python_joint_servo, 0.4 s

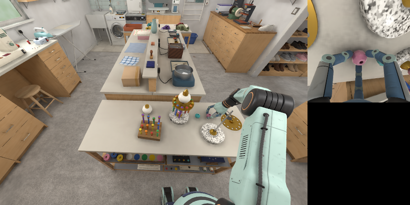R joints 30 59 65 26 59 -127, 544 -243 25, 6 33 -94, 14 93 34, 38, tips 0 -26 147, 24 14 147, -23 13 147. Torso joints 274. Base. Camera 51 210 742, 66 0 -75, 0 -100 0
arm.servo_j([0.527, 1.032, 1.128, 0.460, 1.038, -2.215])
arm.gripper.move(0.038)
arm.move_thumb(0.000, -0.026, 0.147)
arm.move_index(0.024, 0.014, 0.147)
arm.move_middle(-0.023, 0.013, 0.147)
torso.move(0.274)
base.move(0.000, 0.000, 0.000)

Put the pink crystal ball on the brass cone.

arm.servo_j([0.528, 1.013, 1.137, 0.458, 1.046, -2.211])
arm.gripper.move(0.020)
arm.move_thumb(0.000, -0.014, 0.142)
arm.move_index(0.010, 0.005, 0.140)
arm.move_middle(-0.008, 0.005, 0.140)
